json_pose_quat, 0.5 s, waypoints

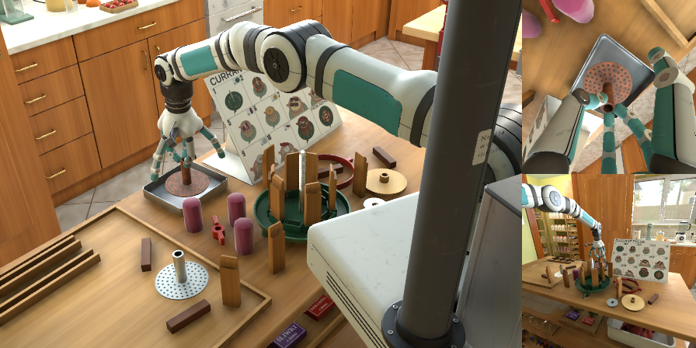R 785 230 107, 8 0 -100, 99 13 8, 16, tips 0 -17 146, 89 -29 145, 9 12 146, -10 13 146, -89 -29 145. Base. Camera -372 504 847, 77 -32 -56, -40 -92 -3
{"arm": {"position": [0.785, 0.230, 0.107], "rotation": [0.032, 0.661, 0.750, 0.028], "gripper": 0.016, "thumb": [0.000, -0.017, 0.146], "index": [0.089, -0.029, 0.145], "middle": [0.009, 0.012, 0.146], "ring": [-0.010, 0.013, 0.146], "little": [-0.089, -0.029, 0.145]}, "base": [0.000, 0.000, 0.000]}

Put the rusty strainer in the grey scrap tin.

{"arm": {"position": [0.785, 0.231, 0.081], "rotation": [0.033, 0.661, 0.749, 0.030], "gripper": 0.018, "thumb": [0.000, -0.018, 0.146], "index": [0.090, -0.029, 0.145], "middle": [0.009, 0.013, 0.146], "ring": [-0.010, 0.014, 0.146]}}
